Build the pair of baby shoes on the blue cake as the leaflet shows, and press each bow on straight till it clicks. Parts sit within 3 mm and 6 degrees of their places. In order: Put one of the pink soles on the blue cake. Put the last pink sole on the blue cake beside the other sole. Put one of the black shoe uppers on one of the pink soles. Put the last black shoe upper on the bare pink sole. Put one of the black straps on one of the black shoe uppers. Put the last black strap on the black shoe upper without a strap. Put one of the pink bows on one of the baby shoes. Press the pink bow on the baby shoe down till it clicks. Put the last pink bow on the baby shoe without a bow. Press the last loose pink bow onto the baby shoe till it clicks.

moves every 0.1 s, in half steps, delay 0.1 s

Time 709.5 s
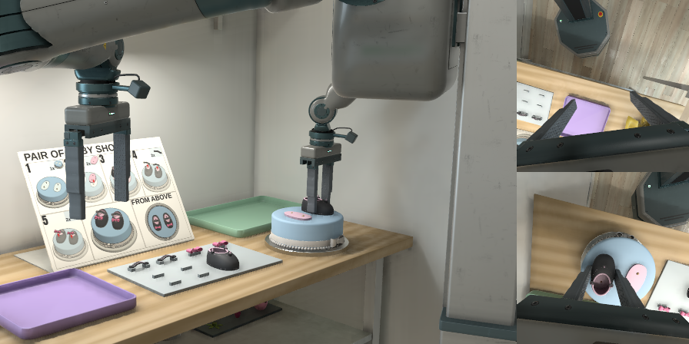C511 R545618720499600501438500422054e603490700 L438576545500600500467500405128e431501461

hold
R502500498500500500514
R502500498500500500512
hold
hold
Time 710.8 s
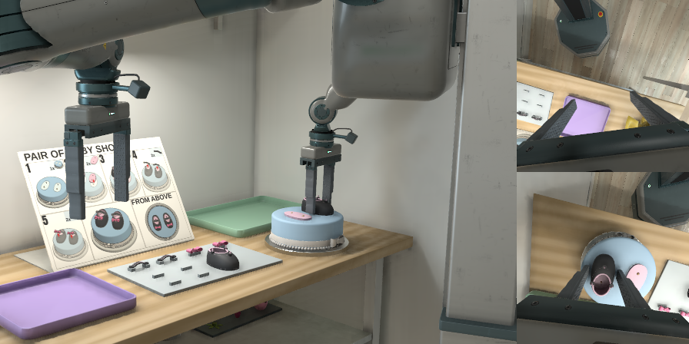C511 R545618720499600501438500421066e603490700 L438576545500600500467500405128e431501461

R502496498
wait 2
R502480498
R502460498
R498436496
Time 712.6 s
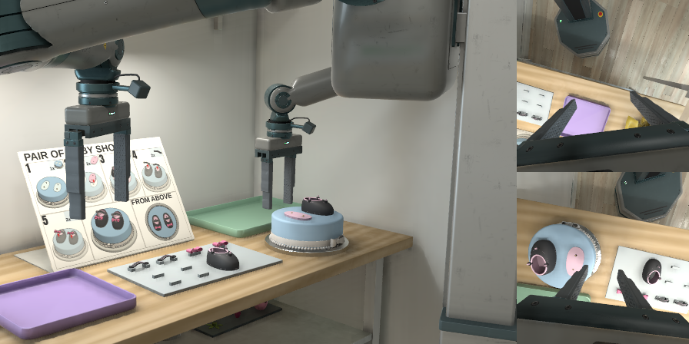C511 R515609690500600501433501426070e595514696 L438576545500600499467500405128e431501461

R409532403500506500500
R411536403502506500500
R411536405502506500500
R420538413
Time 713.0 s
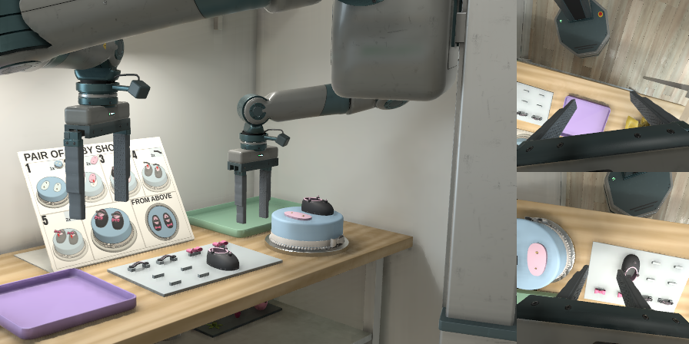C511 R499615674501600500431501428067e582533688 L438576545500600499467500405128e431501461

R430536424500504500500
R451532446e439544463
R467526464500502500500e457528475
R484516482
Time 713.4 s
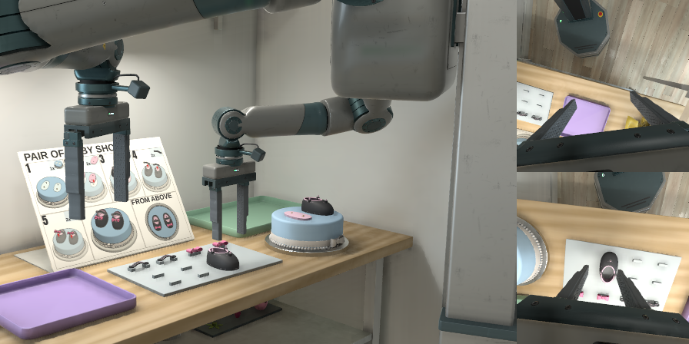C511 R487621661501600501429502430067e569545680 L438576545500600500467500405128e431501461

hold
hold
hold
hold
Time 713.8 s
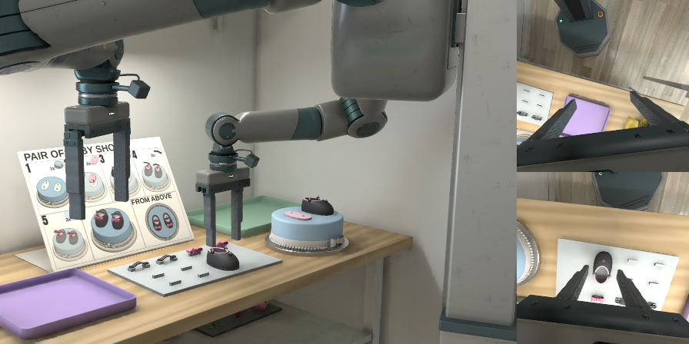C511 R484623659501600501429502430067e566547678 L438576545500600500467500405128e431501461

hold
hold
R502500500
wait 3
R502514500
R502532500
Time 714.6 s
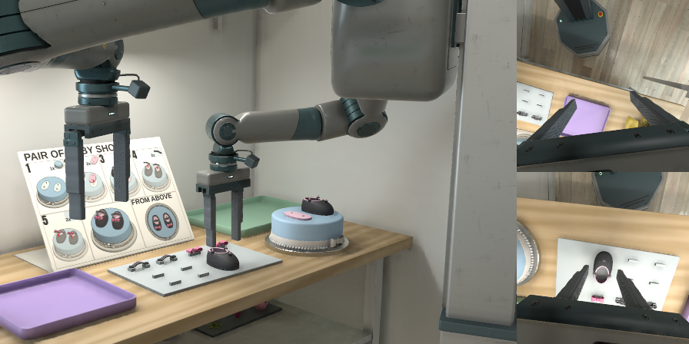C511 R485624659501600501429502430067e566547678 L438576545500600500467500405128e431501461

R504550498
R504558498
R504552498
R502540498
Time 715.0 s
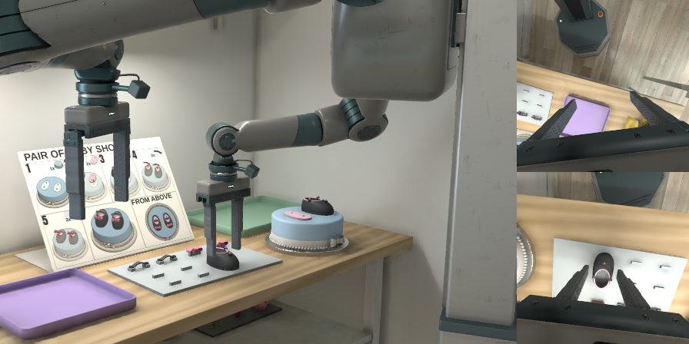C511 R485631659502600501429502430067e566549676 L438576545500600500467500405128e431501461

R502522500
hold
hold
R502498498500502500481
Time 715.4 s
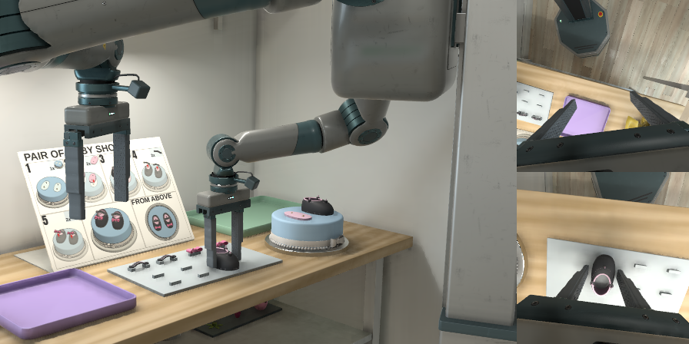C511 R485636659502600501429502430067e566551674 L438576545500600500467500405128e431501461

hold
hold
hold
hold
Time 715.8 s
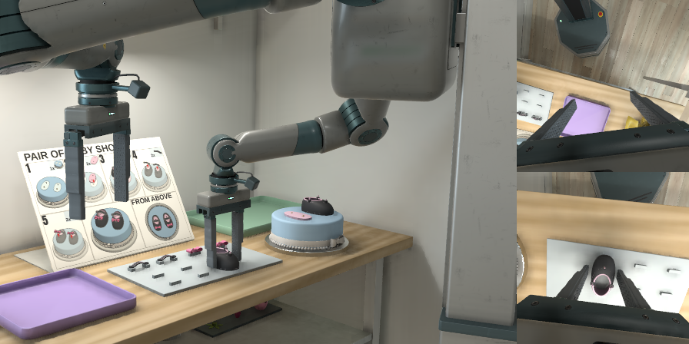C511 R485636659502600501428502431067e566551674 L438576545500600500467500405128e431501461

hold
R500496498
R500482498
R500466498
R500456500
